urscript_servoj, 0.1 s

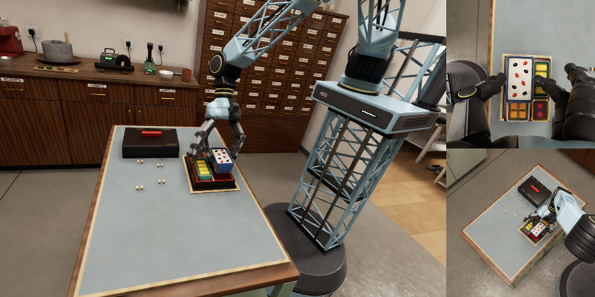R joints -27 55 -48 116 86 65 -66, 660 22 112, 12 45 -88, 98 -19 3, 53, tips 0 -41 176, 30 94 176, 0 36 178, -30 94 176. Torso joints 650. Camera 1006 586 497, -46 -74 -49, -88 44 16
servoj([-0.4764, 0.9671, -0.8334, 2.0302, 1.5019, 1.1341, -1.1508])
rq_move(166)
set_thumb([0.000, -0.041, 0.176])
set_index([0.030, 0.094, 0.176])
set_middle([0.000, 0.036, 0.178])
set_ring([-0.030, 0.094, 0.176])
set_torso([0.650])

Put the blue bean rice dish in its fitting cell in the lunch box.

servoj([-0.4646, 0.9854, -0.8125, 2.0302, 1.5312, 1.1203, -1.1792])
rq_move(190)
set_thumb([0.000, -0.030, 0.174])
set_index([0.030, 0.095, 0.176])
set_middle([0.000, 0.021, 0.175])
set_ring([-0.030, 0.094, 0.177])
